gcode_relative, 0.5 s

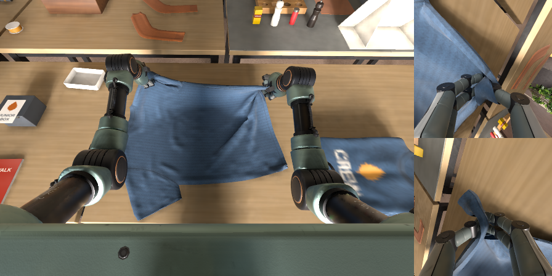R 699 -244 875, 61 11 -79, -67 -46 -58, 0, tips 0 -6 143, 12 8 144, -12 8 144. L 749 244 890, 64 -5 -77, 75 28 60, 0, tips 0 5 142, 12 -8 145, -12 -7 145. Base. Head 0 60. Camera 121 0 1470, 49 0 -87, 0 -100 0

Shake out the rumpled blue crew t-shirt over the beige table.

T1 G91 G1 X12.9 Y-3.5 Z-30.7 A-0.6 B1.3 C0.0 S0.0
T2 G91 G1 X7.7 Y0.0 Z-13.6
